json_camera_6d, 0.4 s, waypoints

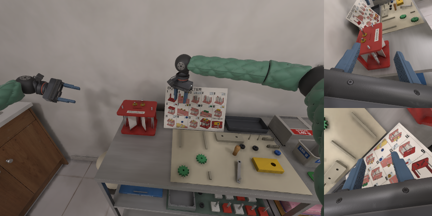R 105 -50 803, -1 80 59, -79 -37 49, 50. L -452 -69 722, 95 20 25, -11 93 -35, 65. Base. Camera 1569, 0 -81 -59
{"right": {"position": [0.105, -0.050, 0.803], "rotation": [-0.614, 0.465, -0.639, -0.790, -0.371, 0.489], "gripper": 0.050}, "left": {"position": [-0.452, -0.069, 0.722], "rotation": [0.300, -0.304, -0.904, -0.109, 0.931, -0.349], "gripper": 0.065}, "base": [0.000, 0.000, 0.000]}

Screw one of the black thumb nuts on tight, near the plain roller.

{"right": {"position": [0.241, 0.021, 0.797], "rotation": [-0.549, 0.490, -0.677, -0.836, -0.325, 0.442], "gripper": 0.050}, "left": {"position": [-0.451, -0.068, 0.722], "rotation": [0.300, -0.305, -0.904, -0.109, 0.930, -0.350], "gripper": 0.065}, "base": [0.000, 0.000, 0.000]}
